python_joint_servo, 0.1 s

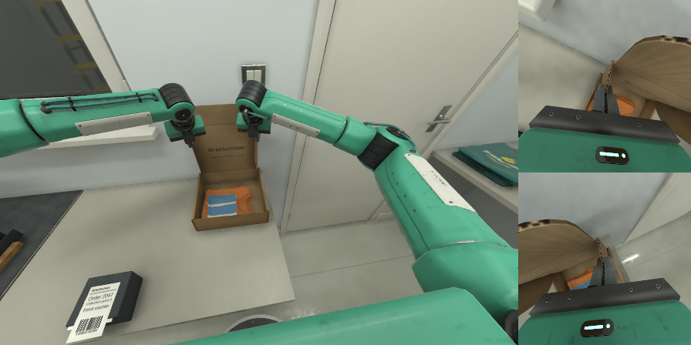R joints 85 22 -74 90 -123 98 76, 709 -87 286, 46 -11 -88, -26 -96 -1, 2. L joints 106 32 -103 94 76 -78 81, 706 154 286, 45 11 -89, 27 -96 2, 2. Torso joints 630. Base. Camera 139 -12 646, 72 -11 -69, -15 -99 0
right.servo_j([1.487, 0.392, -1.291, 1.573, -2.141, 1.709, 1.333])
right.gripper.move(0.002)
left.servo_j([1.853, 0.550, -1.798, 1.646, 1.327, -1.364, 1.409])
left.gripper.move(0.002)
torso.move(0.630)
base.move(0.000, 0.000, 0.000)

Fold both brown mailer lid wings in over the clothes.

right.servo_j([1.491, 0.377, -1.295, 1.565, -2.153, 1.724, 1.371])
right.gripper.move(0.001)
left.servo_j([1.866, 0.527, -1.817, 1.636, 1.329, -1.376, 1.457])
left.gripper.move(0.001)
